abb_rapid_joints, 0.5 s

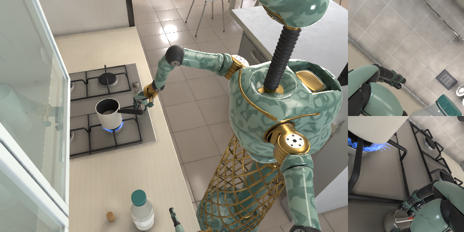R joints 112 10 -22 97 -2 18 30, 427 -367 26, -1 0 -100, 75 -66 -1, 24, tips 12 20 104, 18 57 106, 3 56 105. L joints 84 72 51 98 -93 43 86, 469 231 167, 46 -89 0, -89 -46 4, 81, tips 13 11 103, 18 -89 104, 3 -90 106. Torso joints 779. Camera 491 481 910, -17 -64 -75, -97 26 0
T_ROB_R: MoveAbsJ [111.5,10.2,-22.4,97.2,-1.8,18.5,30.2], vmax, fine, tool0;
T_ROB_R: g_MoveTo 24.3;
T_ROB_R: Set_thumb [12.0,20.0,104.4];
T_ROB_R: Set_index [17.9,57.3,106.0];
T_ROB_R: Set_middle [2.7,56.4,105.1];
T_ROB_L: MoveAbsJ [84.2,72.3,50.9,98.3,-92.5,43.0,85.7], vmax, fine, tool0;
T_ROB_L: g_MoveTo 80.6;
T_ROB_L: Set_thumb [12.9,11.1,103.0];
T_ROB_L: Set_index [17.6,-89.2,104.1];
T_ROB_L: Set_middle [3.3,-89.6,105.7];
Set_torso [779.2];

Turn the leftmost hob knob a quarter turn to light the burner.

T_ROB_R: MoveAbsJ [110.0,4.6,-24.6,97.0,6.8,15.1,34.0], vmax, fine, tool0;
T_ROB_R: g_MoveTo 9.5;
T_ROB_R: Set_thumb [13.7,28.4,103.3];
T_ROB_R: Set_index [17.0,50.6,104.1];
T_ROB_R: Set_middle [3.7,53.8,104.3];
T_ROB_L: MoveAbsJ [84.3,72.4,50.8,98.4,-92.7,43.1,85.9], vmax, fine, tool0;
T_ROB_L: Set_thumb [12.9,11.4,103.1];
T_ROB_L: Set_index [17.4,-89.0,104.4];
T_ROB_L: Set_middle [3.3,-89.7,105.6];
